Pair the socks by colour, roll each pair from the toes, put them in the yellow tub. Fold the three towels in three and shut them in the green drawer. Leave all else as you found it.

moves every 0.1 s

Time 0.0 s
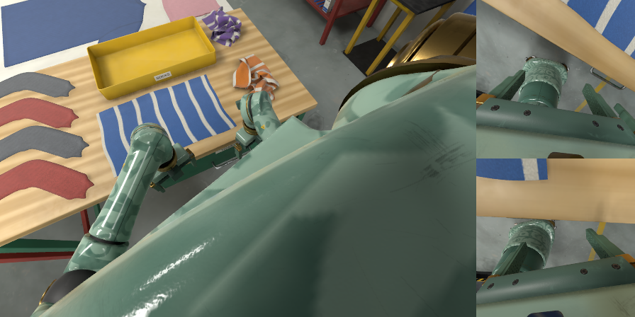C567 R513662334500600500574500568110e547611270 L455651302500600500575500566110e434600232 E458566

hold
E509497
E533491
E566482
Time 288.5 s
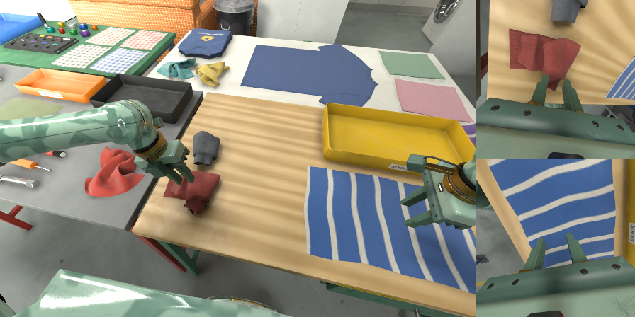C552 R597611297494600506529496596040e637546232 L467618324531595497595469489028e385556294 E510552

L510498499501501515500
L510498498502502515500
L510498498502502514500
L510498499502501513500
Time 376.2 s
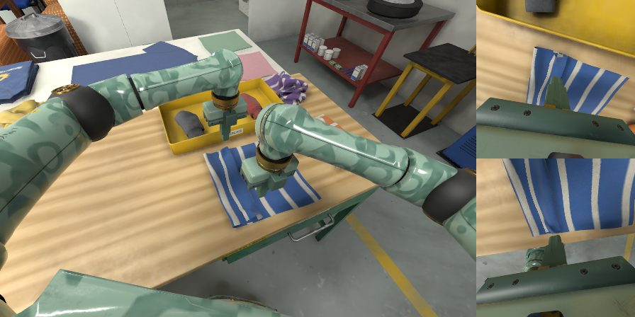C552 R514615312492600496591509539000e586571287 L491615360495600499592505540000e435556319 E510552

R481513498502500496500 L491514495501500497500
R481515498502501496500 L491515494501500497500
R481515498502500496500 L491515495501500498500
R482516498502500497500e478511500 L491516495501500498500
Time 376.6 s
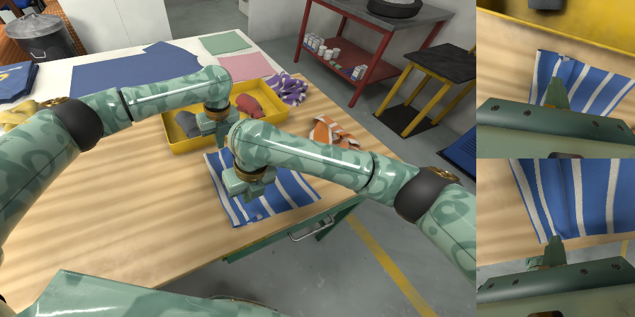C552 R506621311498600498592503539000e575573289 L487621358498600500592502540000e429560317 E510552

R485516499502500498500e482512497 L492516496
R488516499e485510496 L493516496501500499500
R491516499e489510495 L495516496
R493517499500500500500e491511495 L495517496
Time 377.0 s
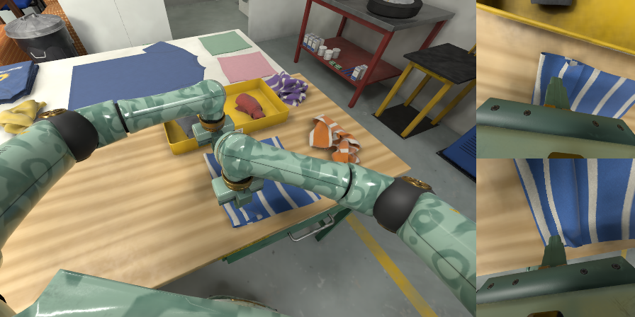C552 R500630311500600500592500539000e569578287 L484630356500600501592500540000e425565315 E510552

R494517499e492511494 L496518497
R495518500 L496517497
R497515500 L497514497
R498510500 L498511498
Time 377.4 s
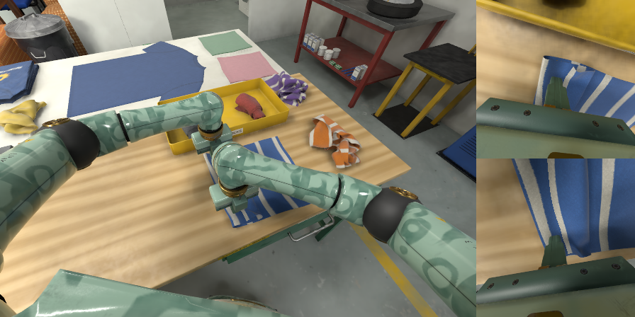C552 R499637311500600499592500539000e566583285 L482637355500600501592500540000e424569313 E510552

R499505500 L500506498
hold
hold
hold
R503500501 L503499501
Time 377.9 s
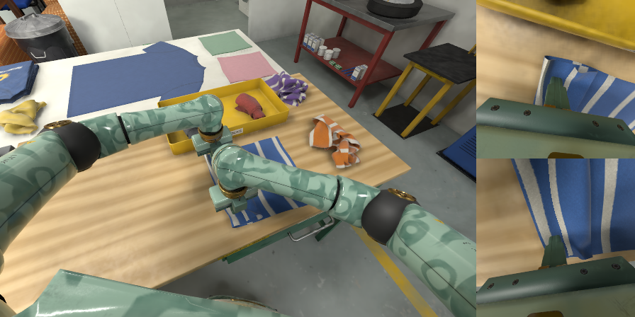C552 R499638311500600500592500539000e565583284 L483638355500600501592500540000e424569313 E510552

R507500503 L506499502
R509499504 L508500503
R510499504 L510500504
R512500505 L511499505
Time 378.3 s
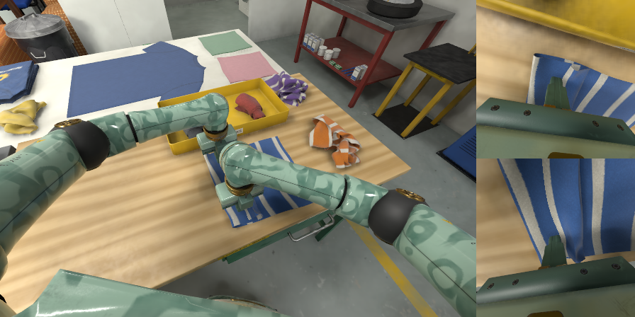C552 R503638313500600500592500539000e568583284 L486638356500600501592500540000e428569313 E510552

R514500505 L512499505
R514499506 L513500505
R514499506 L513500505
R514500506 L512499505
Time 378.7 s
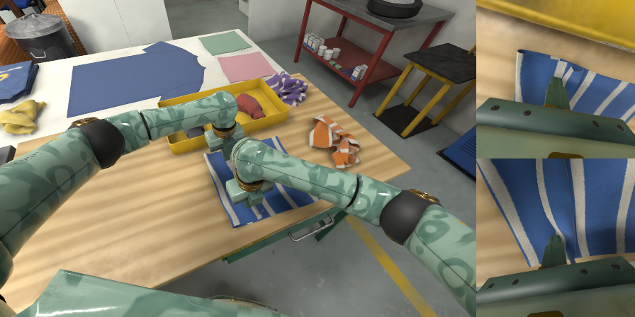C552 R509638316500600500592500539000e573583284 L492638359500600501592500540000e435569314 E510552

R514500505 L512499505
R514499505 L513499505500500499500
R514499506 L514499505
R513499506 L513499506501500498500
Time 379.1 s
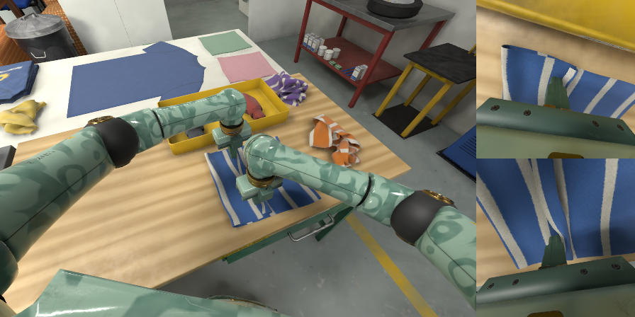C552 R515638319500600500592500539000e577582283 L498638361501600500592499540000e442569315 E510552

R514499506 L513499506502500497500
R514499506 L514499506502500497500
R515499506 L514499506502500497500
R515498506 L514497505502500496500
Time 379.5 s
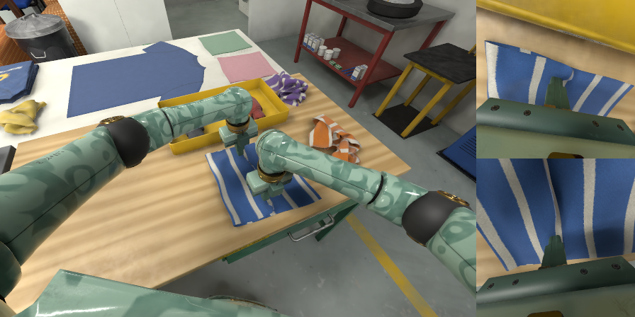C552 R522637321500600500592500539000e582581282 L504638364506600503592494540000e448569314 E510552

R515496506 L514495505503500495500
R514493505 L512492505503500495500
R512489504 L508489504502500496500
R510483504 L505483502
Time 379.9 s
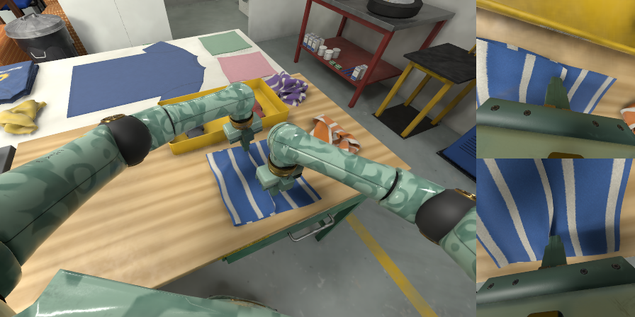C552 R528633324500600500592500539000e586579282 L509633366512599506591486539000e449568315 E510552

R507477504 L503477501
R506474502e506488505 L502474501
R505473501 L502473500
R503477501 L501476500
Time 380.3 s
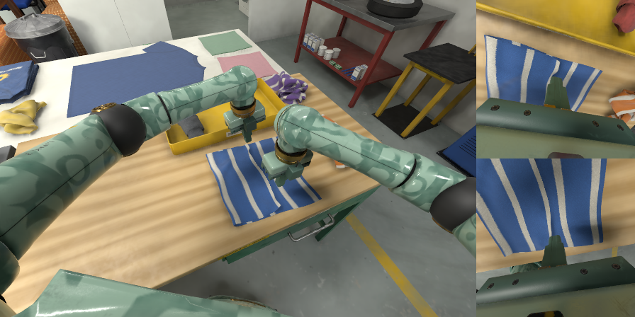C552 R530622325500600500592500539000e589573284 L510622366512599506591486539000e447563317 E510552

R502482501 L500482500
R501490500 L500490499
hold
hold
hold
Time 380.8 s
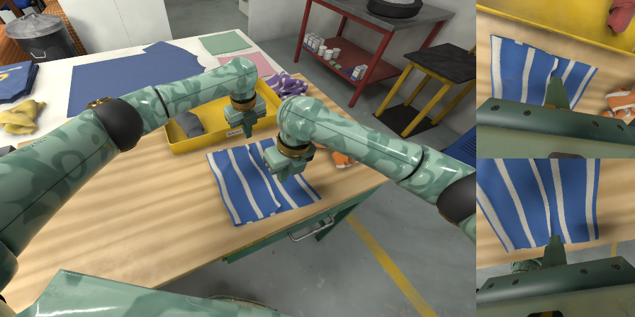C552 R531619325500600500592500539000e590570285 L510619366512599506591486539000e446561317 E510552

B500499501
B500496507
B500491517
B501485526
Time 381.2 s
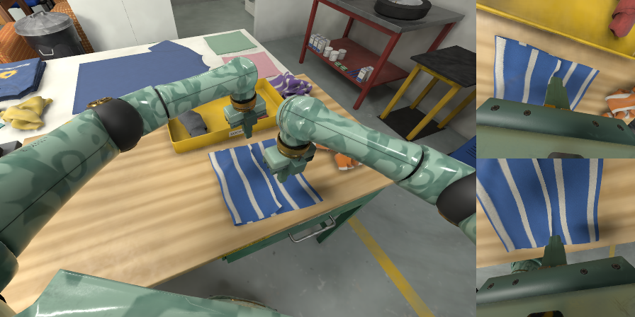C552 R531619325500600500592500539000e590570285 L510619366512599506591486539000e447561318 E510552

B501480534
B501475542
B502471549
B502467557
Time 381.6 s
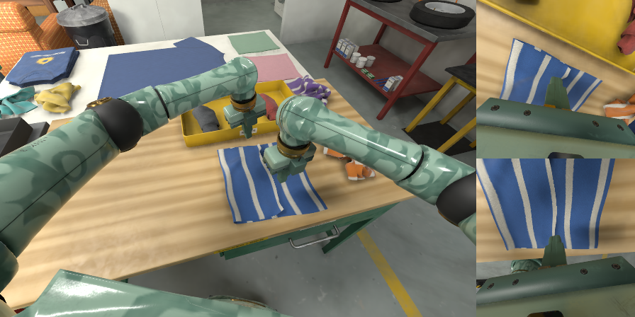C552 R531619325500600500592500539000e590570284 L510619366512599506591486539000e447561319 E510552

B503464563
B503461567
B503458572
B504457575
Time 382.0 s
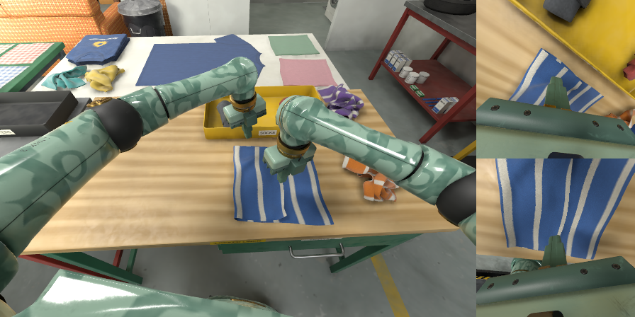C552 R530619325500600500592500539000e590570283 L510619366512599506591486539000e447561319 E510552

B504455578
B504454580
B504454578
B504454578
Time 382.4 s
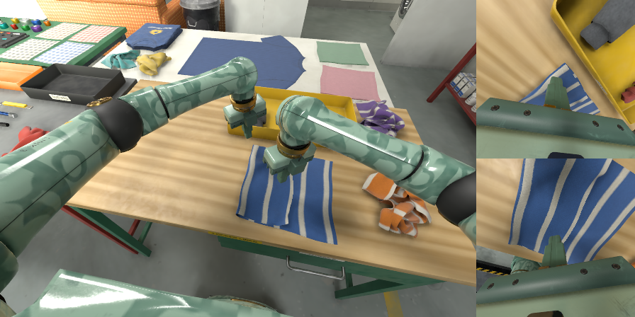C552 R531619325500600500592500539000e590570283 L510619366512599506591486539000e447561319 E510552

B504455579
B504456576
B504458571
B503461567
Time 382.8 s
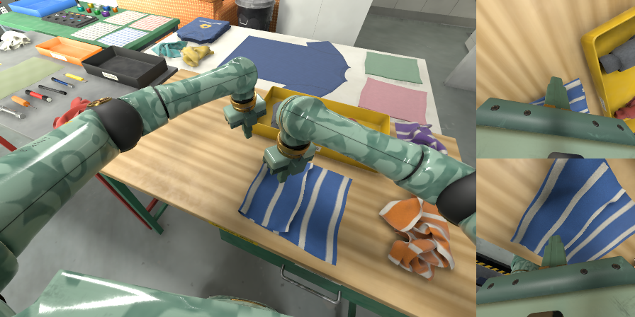C552 R530619325500600500592500539000e590570286 L510619366512599506591486539000e446561317 E510552

B503464563
B502467557
B502471550
B502476541
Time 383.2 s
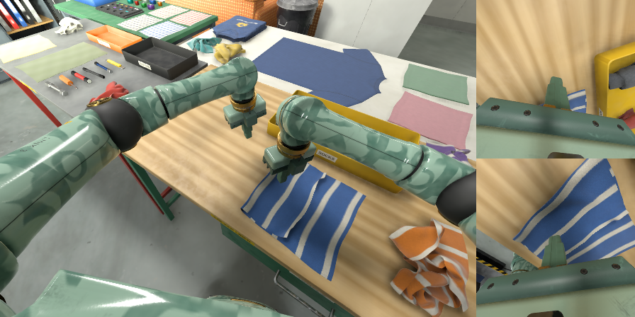C552 R530619325500600500592500539000e590570284 L510619366512599506591486539000e447561319 E510552

B501480534
B500485526
B500490517
B500496508
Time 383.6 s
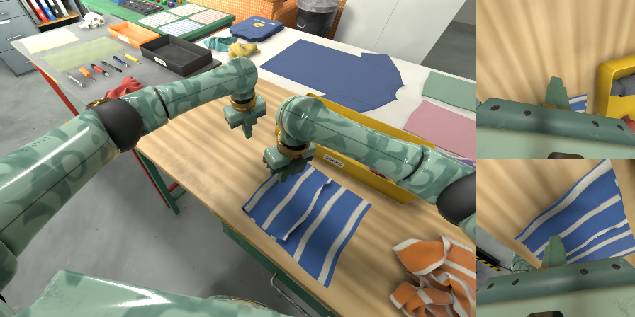C552 R530619325500600500592500539000e590570285 L510619366512599506591486539000e446561318 E510552

hold
R499499500
hold
hold
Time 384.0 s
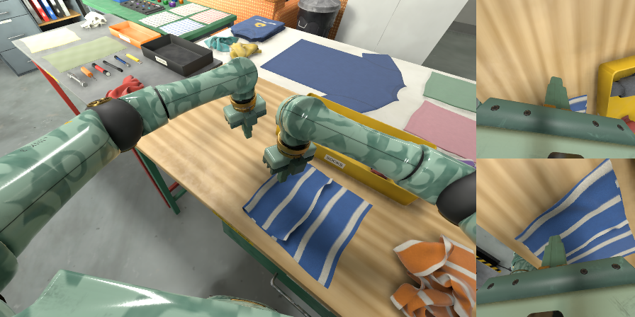C552 R530619325500600500592500539000e590570285 L510619366512599506591486539000e447561317 E510552

hold
hold
R511499499500504500532 L501499490500503501532
R523499499500509500500 L503499480500505501500
R530500499500512500500 L505500473500507501500
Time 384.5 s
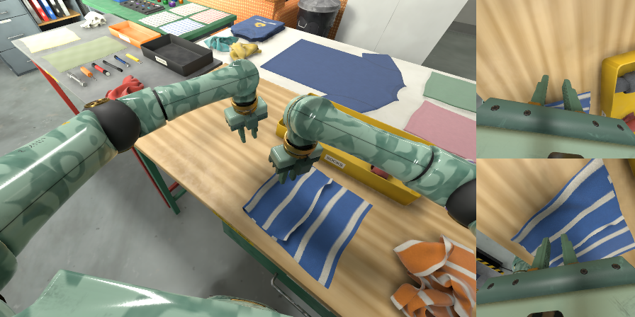C552 R534619325500600500594500535021e595569284 L510619363512599506592487537027e445562317 E510552

R533500499500513500500 L505500469500509502500
R537500499500515500500 L507500465500510503500
R540500498500517500500 L509500461500511503500
R539500498500517500500e524498482 L511500459500512503500
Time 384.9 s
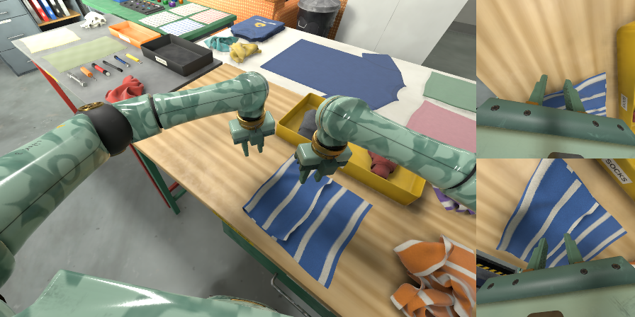C552 R552619324500600500599500510032e606567277 L513619347509599505597490521032e441563317 E510552

R538499497500517500500e522498481 L511499459500513503500
R537499496500517499500 L512500458500513504500
R533500495500516499500 L513500458500513504500
R528500494500514500500 L514500460500513503500
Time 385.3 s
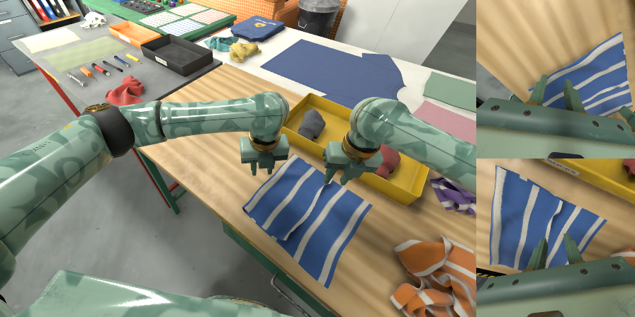C552 R568619323500600500599500485032e615566269 L518619329505600505600495502032e444564317 E510552

R524500493500514500500 L516500461499514502500
R521502492500514500500 L518501459499515502500
R520504492500514500500 L520501457499516502500
R520505492500514500500 L522503456499517502500
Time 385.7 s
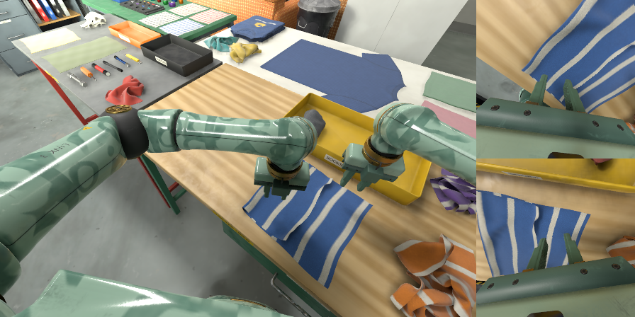C552 R576619320500600500594500466032e621564262 L525619313503600504598498482032e452564316 E510552

R519507492499513500500 L524504455499518501500e530508491
R516508492500512500500 L525505456498517501500e531510488
R515509492500512500500 L525507457498517501500e533509486
R513510493500511500500 L523507462499516501500e531508485
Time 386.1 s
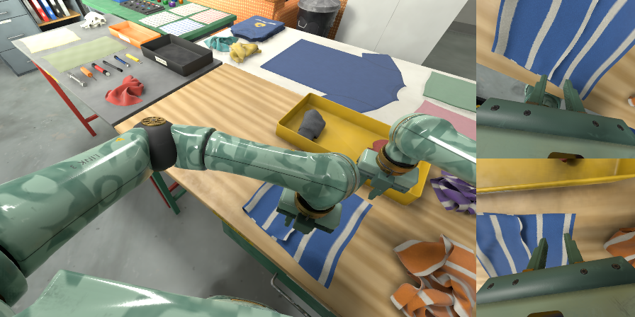C552 R585623316500600500584500446032e625564256 L537622291501600501588500453032e466567311 E510552

R510510495500509500500 L522508467499513501500
R507511496500507500500 L520509473499510500500
R505512496500505499500 L519512477500508500500
R503514497500504499500 L517517481500507500500
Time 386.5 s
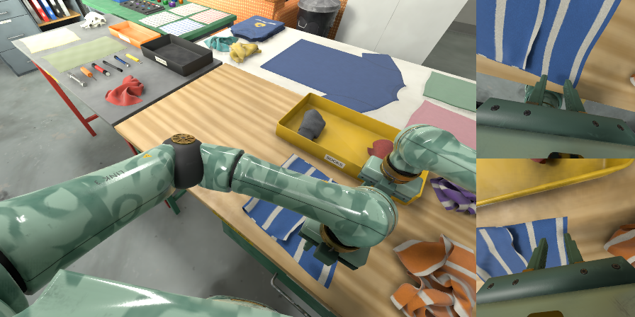C552 R589628314500600500577500437032e626565253 L546626279499600500579501439032e478571303 E510552

R502516497500504500500 L516520484500506499500
R502514498 L512519488500504499500
R501511499500501500500 L508516492500503499500
R500506499 L504509495
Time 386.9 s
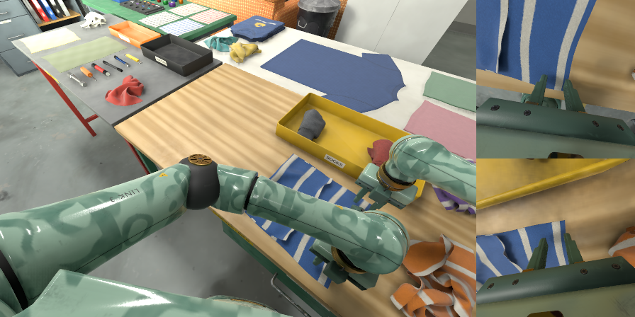C552 R590635313500600500575500434032e625568252 L552635273500600500575500433032e483576296 E510552

hold
L500500500
hold
R499500500
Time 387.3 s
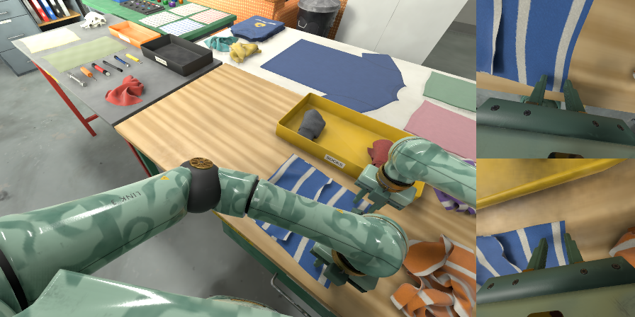C552 R590635313500600500575500434032e625568252 L552635273500600500574500433032e483576296 E510552

R497501500500502500500 L499500500
R495502499500504500500 L498502500
R493502498500504500500 L498503500
R493503498500504500500 L498503500
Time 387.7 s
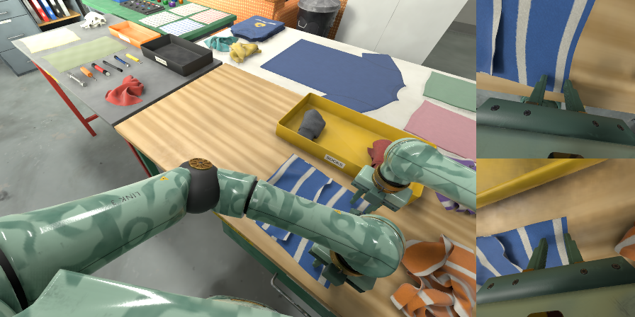C552 R587636313500600500571500430032e624569252 L552636273500600500574500433032e483577296 E510552

R496503498500503500500 L499503501
R498503499 L499503500
R499504500 L499504500
R499504500 L500504500
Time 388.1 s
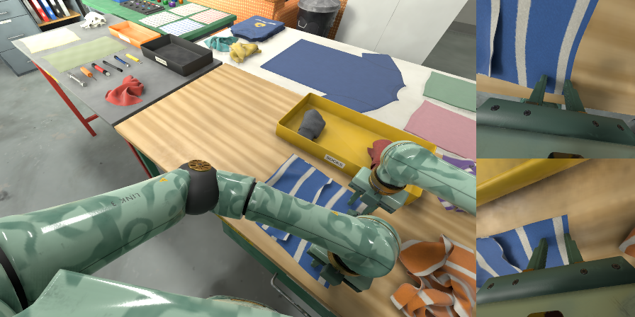C552 R587638313500600499570500428032e624570253 L551638273501600500574500433032e482578296 E510552

R500503500 L500503500
L500503500
R500503499 L500504500
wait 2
R498503501500500500490 L498504501500500501490
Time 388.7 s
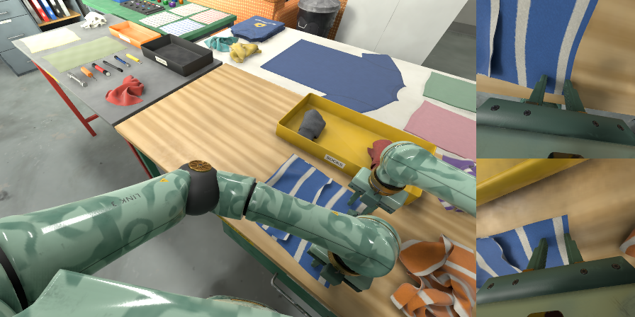C552 R587638313500600500570500428032e624570253 L552638273501600500574500433032e483578296 E510552

R497503502 L497504502
R498503502500500500497 L497504503
L498504502500500500497
hold
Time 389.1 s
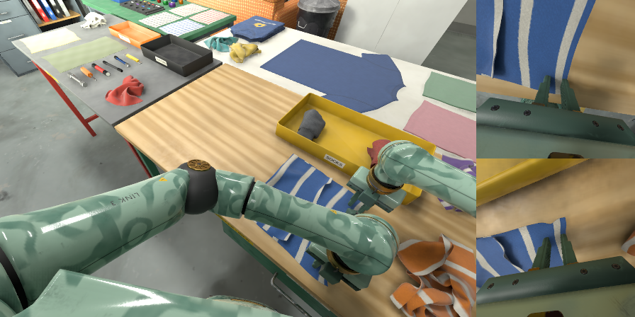C552 R586638314501600500570499428020e623570254 L551638274500600500574499433020e482578296 E510552

hold
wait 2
R498503502500500501490 L497504503501500500490
R497503503 L496504504
R497503502 L496504504
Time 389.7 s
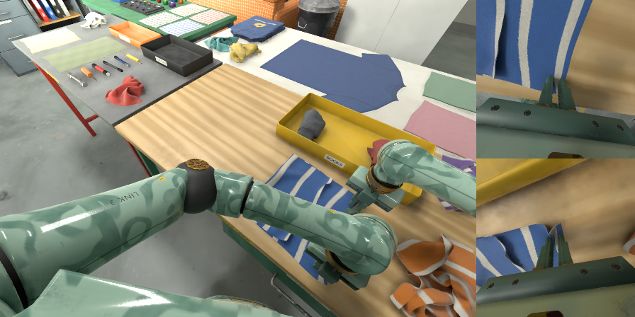C552 R585638314500600500570500428010e623570254 L550638274501600500574500433011e481578297 E510552

L497504502500499501500
hold
hold
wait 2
R498503502500500500495 L497504503500500501494
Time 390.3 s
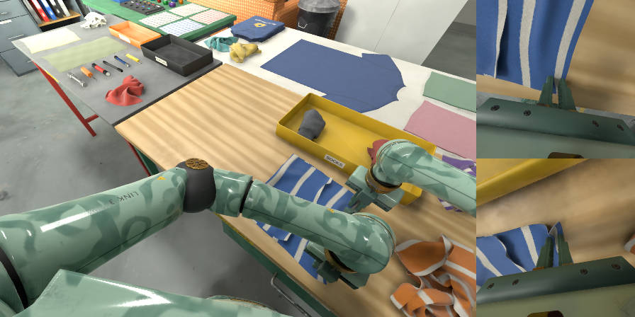C552 R585638314500600500570500428010e623570254 L550638274501600500575500434011e481578297 E510552

R497503503500500500495 L496504504500500501494
L496504504
R499503501
hold
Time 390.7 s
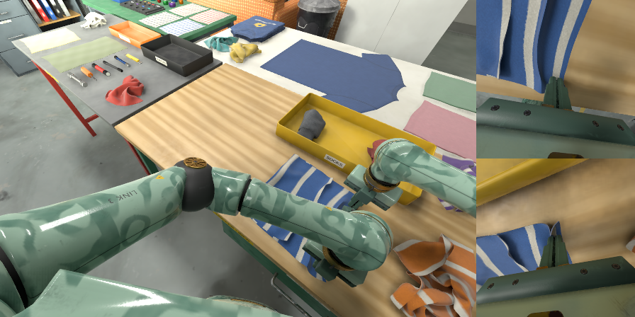C552 R584638315500600500570500428002e622570255 L549638275500600500575500433001e480578298 E510552

hold
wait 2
R499499501 L498500502
R498496502 L497497503
R497492503 L497492502
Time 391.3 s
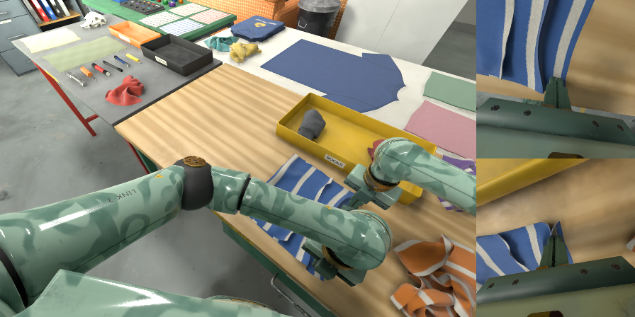C552 R584638315500600500570500428002e622570255 L549638275500600500575500434001e480577298 E510552

R497488502 L497488501
R497488502 L497489502
R498489502 L498490503e497497503
R498491502 L498491502500500500500
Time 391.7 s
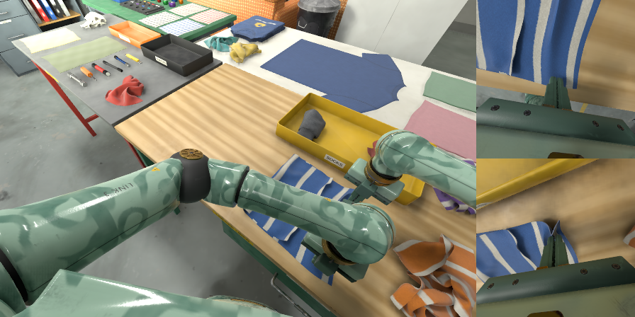C552 R583633316500600500570500428002e622568257 L548633277500600500575500434001e479575300 E510552

R498493501 L498493500
hold
R500499500
L500500500
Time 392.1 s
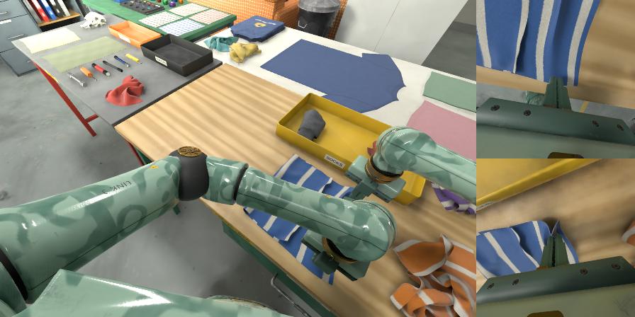C552 R583631317500600500570500428002e622568257 L547631277500600500575500433001e479574301 E510552

hold
hold
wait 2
L502501498500500500540
L504503496500500499540
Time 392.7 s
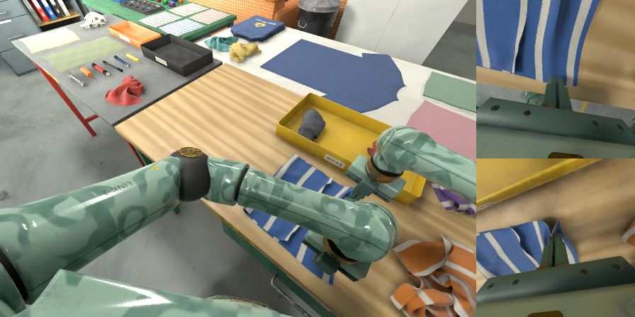C552 R583631317500600500570500428002e622568257 L548632276500600500575500434018e479574300 E510552

L506505495499500499540
L506505495
L505505495500500499500
L504506496
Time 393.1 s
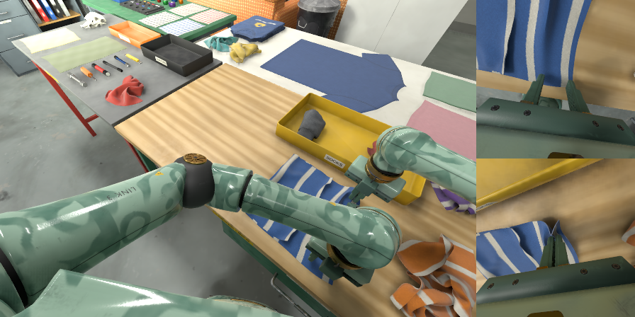C552 R583631317500600500570500428002e622568257 L550634274501600499575499434042e481576298 E510552

L502506498
L500506499
L500507500
L500508500
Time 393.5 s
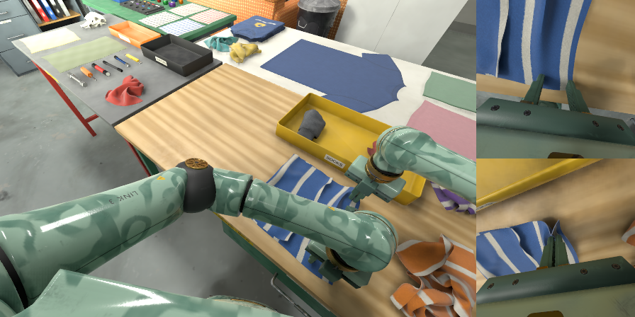C552 R583631317500600500570500428002e622568257 L551637274501600499575499434042e481578297 E510552

L500506499
L499504499
L499504500
L499504500499500500500
hold
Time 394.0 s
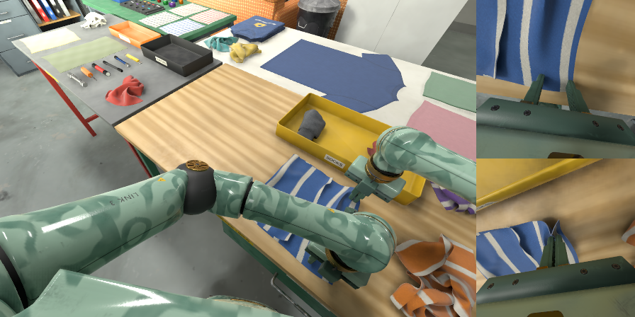C552 R583631317500600500570500428002e622568257 L551638274501600499575499433042e481578296 E510552

hold
L498504501500500499490
L497504502500500499490
L497504502499500500490
